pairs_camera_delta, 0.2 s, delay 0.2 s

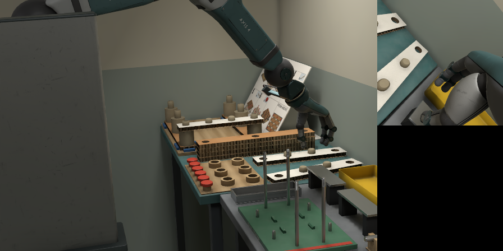R 345 44 1511, 5 97 25, 94 -13 32, 47, tips 15 16 124, 21 78 125, 4 78 125. Base. Camera 563, -6 -97 -25

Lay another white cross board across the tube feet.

position x=-9 y=+26 z=+85 rotation rx=-0.1 ry=-5.7 rz=-1.7 thumb thumb_x=-1 thumb_y=+0 thumb_z=+0 index index_x=+0 index_y=+0 index_z=+0 | base forward=+0 left=+0 turn_left=+0.0
